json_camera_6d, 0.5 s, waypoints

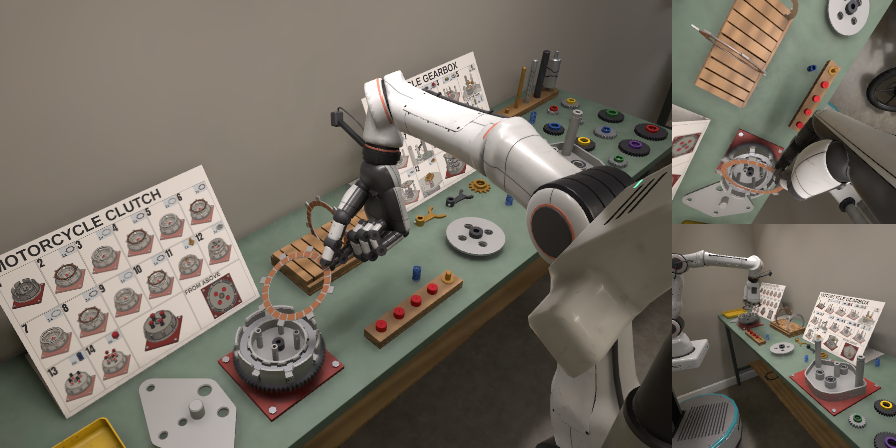R -6 63 1026, -61 78 -9, 55 51 66, 0, tips 21 57 176, 24 74 178, 9 64 89, -14 60 80, -31 59 73. Base. Camera 1727, -1 -78 -63
{"arm": {"position": [-0.006, 0.063, 1.026], "rotation": [-0.563, -0.352, 0.748, 0.554, 0.511, 0.658], "gripper": 0.000, "thumb": [0.021, 0.057, 0.176], "index": [0.024, 0.074, 0.178], "middle": [0.009, 0.064, 0.089], "ring": [-0.014, 0.060, 0.080], "little": [-0.031, 0.059, 0.073]}, "base": [0.000, 0.000, 0.000]}

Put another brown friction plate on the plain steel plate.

{"arm": {"position": [-0.027, 0.133, 1.026], "rotation": [-0.603, -0.295, 0.741, 0.332, 0.751, 0.570], "gripper": 0.000, "thumb": [0.027, 0.088, 0.163], "index": [0.029, 0.043, 0.164], "middle": [0.009, 0.064, 0.089], "ring": [-0.014, 0.061, 0.080], "little": [-0.030, 0.059, 0.072]}, "base": [0.000, 0.000, 0.000]}
